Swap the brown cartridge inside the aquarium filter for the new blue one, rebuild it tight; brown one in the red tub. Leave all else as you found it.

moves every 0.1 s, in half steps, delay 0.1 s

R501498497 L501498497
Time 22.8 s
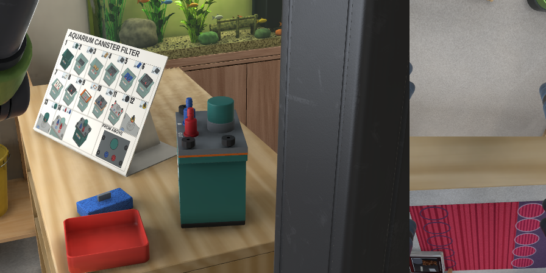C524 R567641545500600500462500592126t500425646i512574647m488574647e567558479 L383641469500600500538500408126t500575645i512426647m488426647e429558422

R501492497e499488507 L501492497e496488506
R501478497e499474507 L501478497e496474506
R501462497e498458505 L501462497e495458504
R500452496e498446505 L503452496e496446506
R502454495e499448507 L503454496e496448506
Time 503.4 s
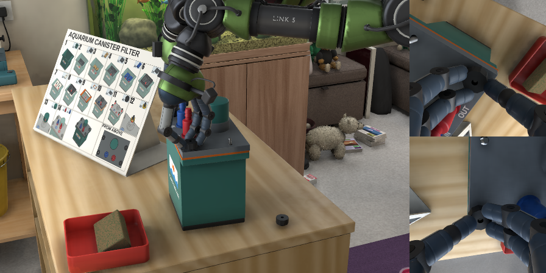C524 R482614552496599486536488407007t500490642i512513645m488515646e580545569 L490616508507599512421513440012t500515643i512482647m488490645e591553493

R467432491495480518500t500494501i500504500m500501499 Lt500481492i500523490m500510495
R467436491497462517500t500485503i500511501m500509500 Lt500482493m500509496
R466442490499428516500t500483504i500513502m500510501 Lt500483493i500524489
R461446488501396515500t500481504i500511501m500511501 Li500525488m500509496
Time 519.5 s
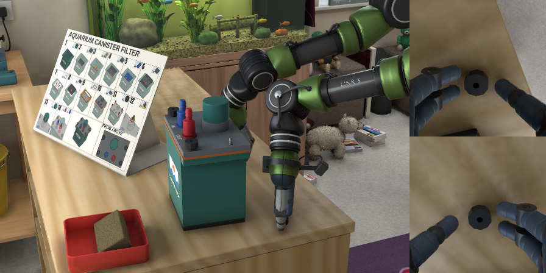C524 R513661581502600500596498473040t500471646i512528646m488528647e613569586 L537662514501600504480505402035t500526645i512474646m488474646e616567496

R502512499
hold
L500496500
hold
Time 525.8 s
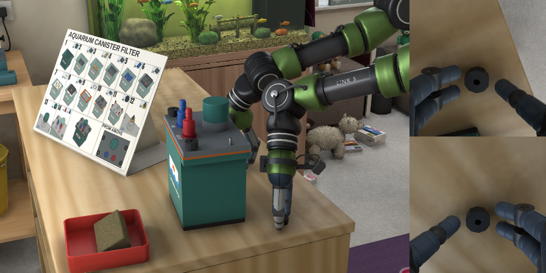C524 R517662580504600499597496476036t500473645i512526646m488526646e616570586 L536662515502600503480504402035t500527645i512474646m488474646e613566497

hold
hold
R504498500 L498492501
hold
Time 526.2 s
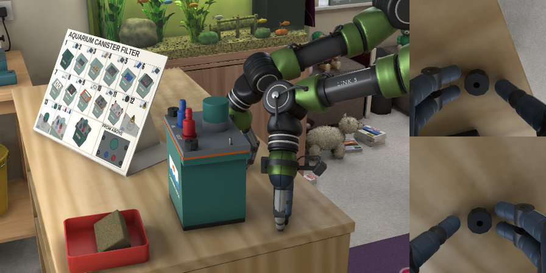C524 R516663580504600499597496476036t500473645i512526646m488526646e615570586 L536663515502600503480504402035t500527645i512474646m488474646e614566497

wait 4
L500490500
hold
hold
hold
Rt500502500i500498500m500498500 Lt500499500i500502500m500502500
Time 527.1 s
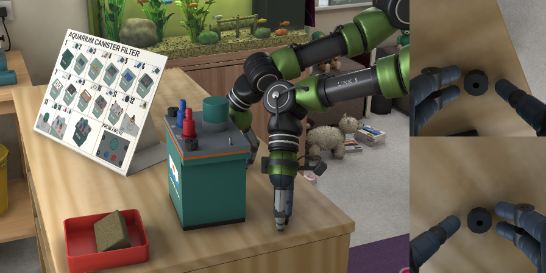C524 R516663580504600499597496476036t500473645i512526646m488526646e616570586 L536663514502600503480504402035t500527645i512474646m488474646e614566497

Rt500510500i500490500m500490500 Lt500491500i500510500m500510500
Rt500507498i500494499m500494499 Lt500489500i500511500m500511500
Rt500501500i500499500m500499500 Lt500493499i500505499m500505499
Rt500504500i500496500m500496500 Lt500500501i500501500m500501500
Rt500502502 Lt500493498i500506498m500506498
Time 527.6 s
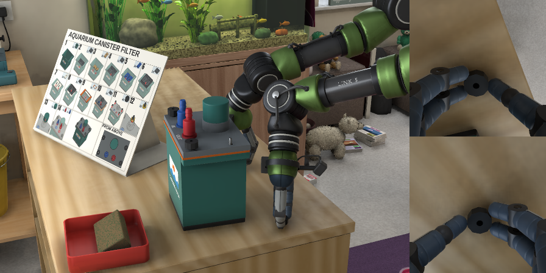C524 R516663580504600499597496476024t500479644i512520646m488521646e616570586 L536663514502600503480504402019t500518645i512482646m488483646e614566497

Rt500503501 Lt500478490i500519493m500518493
Rt500503499 Lt500465478i500529486m500529486
Rt500519490i500486494m500485494 Lt500465477i500530485m500530485
Rt500532481i500476488m500475488 Lt500469481m500528486
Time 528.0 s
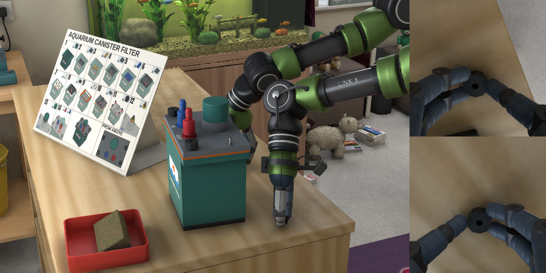C524 R516662580504600499597496476019t500482645i512517647m488518647e616570586 L536663514502600503480504402013t500514643i512484646m488485645e614566497

Rt500531482i500475488m500473487 Lt500471483i500529485
Rt500530483i500475488m500471486
Rt500530481i500473486m500469484
R504482498t500531481i500472486 L503480501
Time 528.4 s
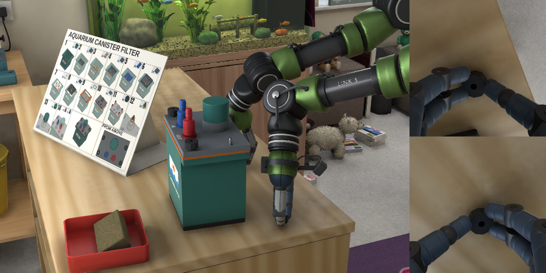C524 R516663580504600499597496476013t500486643i512515645m488517646e616570586 L536663514502600503480504402012t500514642i512484646m488485646e614566497

R504462498 L501458502
R497434490500498500500i500471485m500468483 L497428499501502502500
R490414483499494498500t500531481 L493404495500506500500
R482394476499492498500 L491388486500508500500
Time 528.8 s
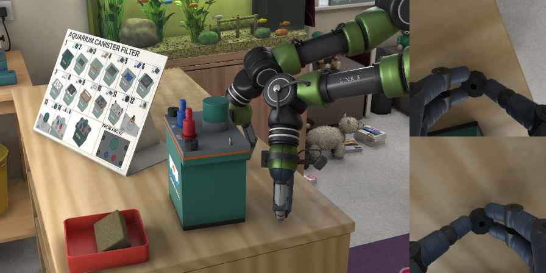C524 R516656580504600499597496476013t500486642i512515645m488517646e618571586 L536656515501600504480504402012t500514642i512484646m488485646e618568495

R476382474500488500500 L489380481500512500500
R472374474500488500500 L482374477500512500500t500472484
R470372474500488500500 L478374477500514500500
R467374474500488500500 L473374480499514498500
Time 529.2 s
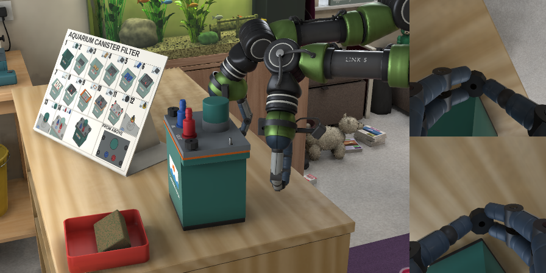C524 R512638576504600499598496482013t500486642i512515645m488517646e617570586 L533637512501600504474504404011t500514642i512485646m488485646e622569492

R468376471500488500500 L465376483499514498500
R468382462500488500500 L454384487499512498500t500473485i500528486
R469388450499488498500 L441394493500512500500
R473404440499490498500 L431410500500512500500
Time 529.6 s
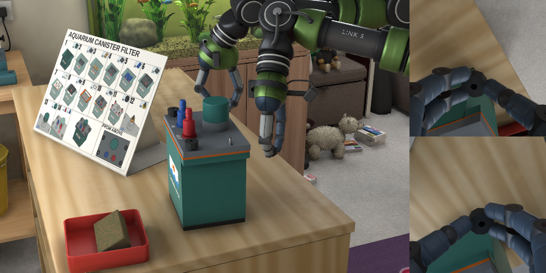C524 R506618571503600499599496489013t500486642i512515645m488517646e611568584 L527617509502600504467504406012t500514642i512484646m488485646e616567493

R476420432499490498500 L424426503500512500500
R481444429500492500500t500530482m500468482 L428448508498512501500
R485464432500492500500 L436468511498510501500
R489490445 L452490512498508501500
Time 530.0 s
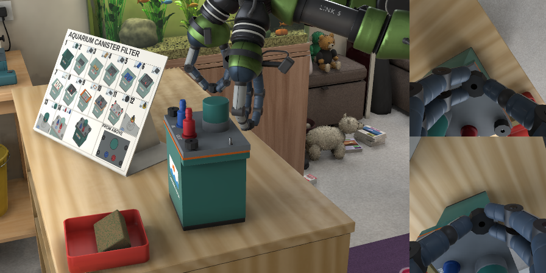C524 R501606560504600499600496494013t500486642i512515645m488517646e605565579 L515606510503600504461504408012t500514642i512484646m488485646e606562496

R495506462500496500500 L469506510t500474486
R499514479 L487514506
L496510502501502502500
R503506496
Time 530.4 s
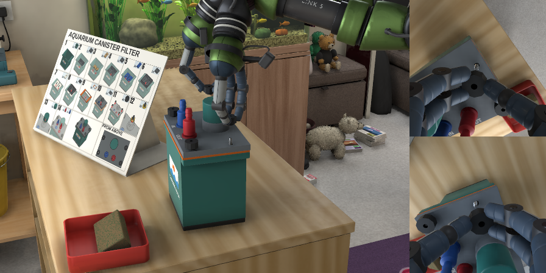C524 R500606554504600500600496496013t500486642i512515645m488517646e603564578 L509606512503600503458504409012t500514643i512485646m488485646e602560497

Rt500531482i500471484m500467482
hold
hold
hold
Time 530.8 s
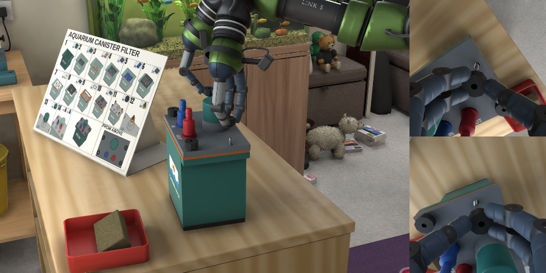C524 R500606554504600500600496496013t500486642i512515645m488517646e603564578 L509606512502600503458504409012t500514643i512485646m488485646e602560497

Lt500474487m500527486
L504504500
L506504499
Lt500474487i500527486
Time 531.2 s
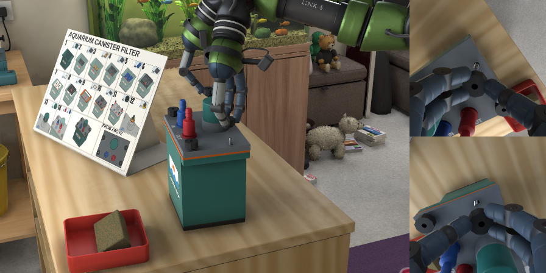C524 R500606554504600499600496496013t500486642i512515645m488517646e603564578 L509607512502600503458504409012t500515643i512485646m488486645e602560497

Lt500475487i500526487m500525487
Lt500475488i500525487
Lt500476489m500524488
hold
Rt500530483m500467481 L504502500i500524488m500523488
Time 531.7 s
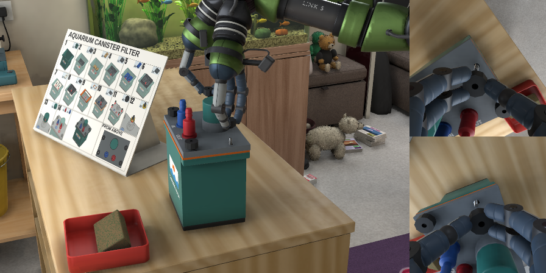C524 R500606554504600499600496496013t500486642i512515645m488517646e603564578 L509607511502600503458504409012t500515644i512485645m488486645e603560497

R503508501501500497500 L504506500t500476488i500523489m500522489
R501514502502500495500 L507512501498500501500i500522489
R499520503503500492500 L507516501496500502500t500477489m500521490
R499520503503500492500 L507518501
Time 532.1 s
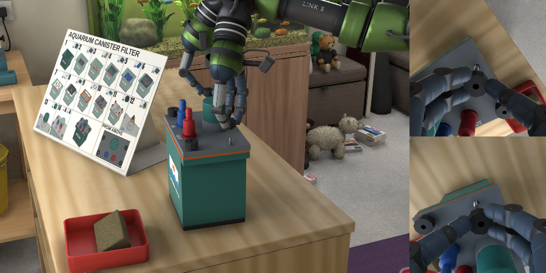C524 R500608554506600500600494496013t500486643i512515645m488516645e602563577 L510608512502600503458504409013t500516644i512486645m488486645e603560497

R499518503503500492500 L507514501496500502500
R501516502 L507512501
hold
hold
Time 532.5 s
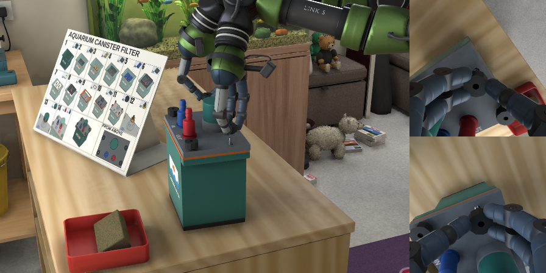C524 R499610555510599501599490496013t500486643i512515645m488516645e600562577 L510610512502600501458502409013t500516644i512486645m488486645e604561497

R504502500500500500500
hold
hold
R504504498502500499500 L502502499499500503500
R504508498503500496500 L501506497498500505500
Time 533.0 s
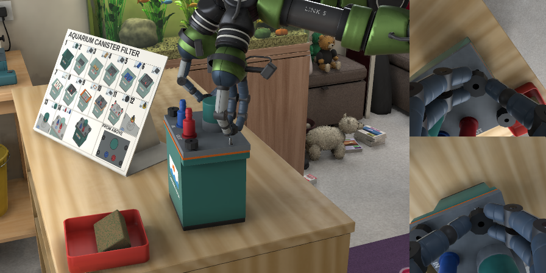C524 R499611555511599501599489496013t500486643i512515645m488516645e600562577 L510611512501600501458502409013t500516644i512486645m488486645e604561497

L501506497
R504506500
R506508499 L502506499
R506510499 L504510500
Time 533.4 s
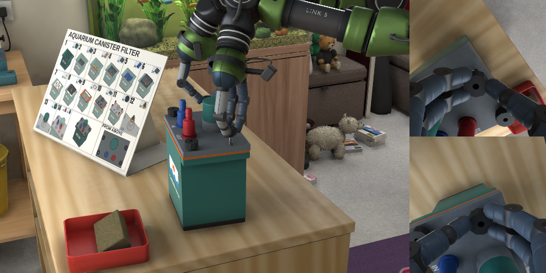C524 R499612555512599502599488496013t500486643i512515645m488516645e599562577 L510611511499600501458500409013t500516644i512486645m488486645e604561497

R504512500 L504512500
R504512498 L504512500
R503510501 L503510501
L503508501
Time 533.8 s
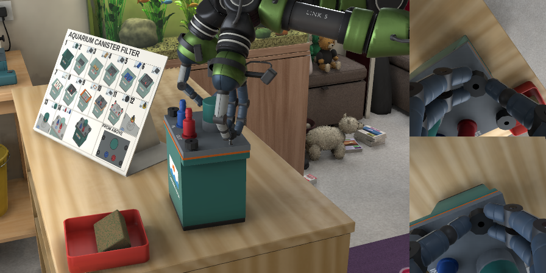C524 R499613555512599502599488496013t500486643i512515645m488516645e599562577 L510613511499600501458500409013t500516644i512486645m488486645e605561497

R505506502 L504506503
L505506502
R507502501 L507506501
R508502498 L507502497
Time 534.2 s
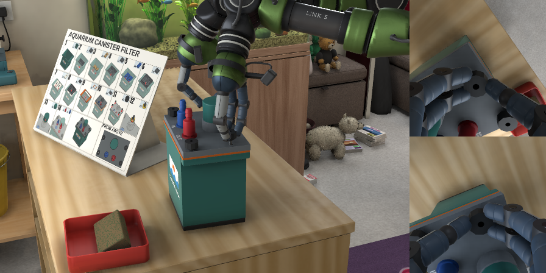C524 R499614555512599502599488496013t500485643i512514645m488516645e599562577 L510614512500600501458500409013t500516644i512486645m488486645e605561497

hold
R507502497 L505498496
L504500494
R505502496 L502500495
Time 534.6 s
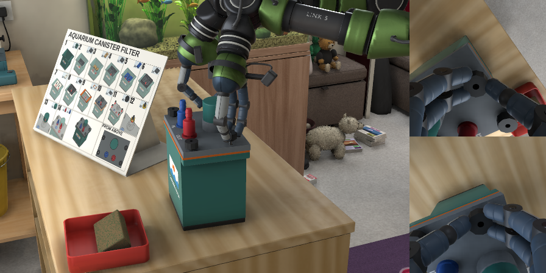C524 R499614555512599502599488496013t500485643i512514645m488516645e600562577 L510614512499600501458500409013t500516644i512486645m488486645e605561497

R503500496 L500500496
R502500499 L498500496
L499500498i500522490m500522489
R501500502
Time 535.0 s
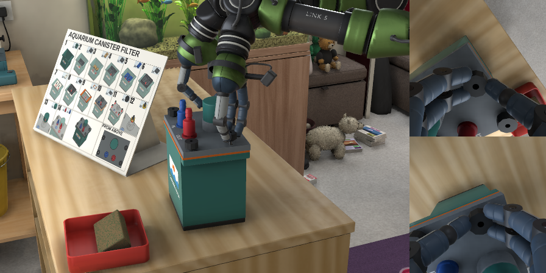C524 R499614555512599502599488496013t500485643i512514645m488516645e599562577 L510614512500600501458501409013t500516644i512486645m488486645e604561497

R504500503 L500500500
R504500503 L501500502
L503500501
R504500500 L504500498
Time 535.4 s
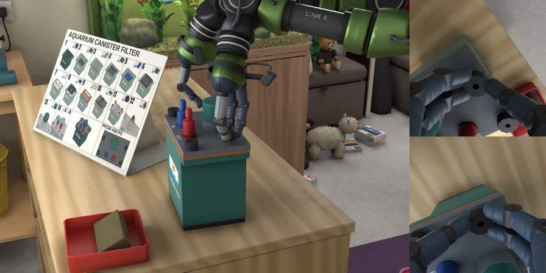C524 R499614555512599502599488496013t500485643i512514645m488516645e599562577 L510614512500600501458501409013t500516644i512486645m488486645e604561497

hold
hold
R506504499500504500500t500530483m500467480 L504502498500504500500
R506506499500508500500 L504504498500510500500
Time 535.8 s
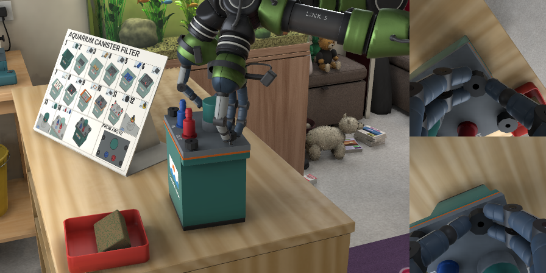C524 R499614555512599502599488495013t500485643i512514645m488516645e599562577 L510614512500600501458501409013t500516644i512486645m488486645e605561497

R504508500500522500500 L504506498500522500500
R504508500500536500500 L504506498500536500500
R503502501500562500500 L502506499500562500500
R504498503501586502500 L500504500500586500500
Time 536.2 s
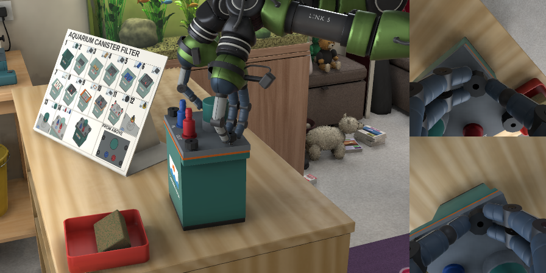C524 R499615555513599500597487479013t500485643i512514645m488515645e599561576 L510615512500600501443501418013t500516644i512486645m488486645e607563496

R504494503501602502500 L500502500501602502500
R501490502499610503500t500532482i500472484 L500502500501610502500
R500486500499612503500 L500500500501614502500
R498484501498608505500 L500500500501608502500
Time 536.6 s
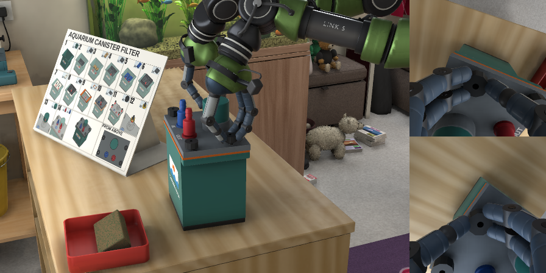C524 R500615555511599494575487435012t500485643i512514645m488515645e596559574 L510615512502600501411502455013t500516644i512485645m488486645e612565493

R497482499500580504500 L500500500501580502500
L499500498502546504500
R495482498498520505500
hold
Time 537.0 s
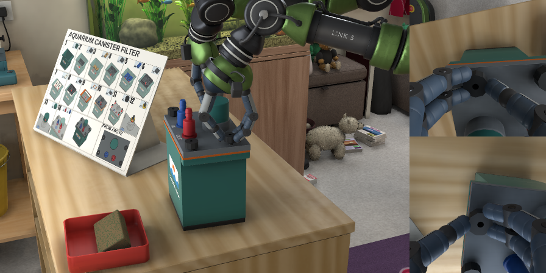C524 R500615555508599491542488410012t500485643i512514645m488516645e591556572 L510615512501600501400502495013t500516644i512486645m488486645e615568490

hold
R495484498498500505500t500531483
R494482496 L504500500500500500500
hold
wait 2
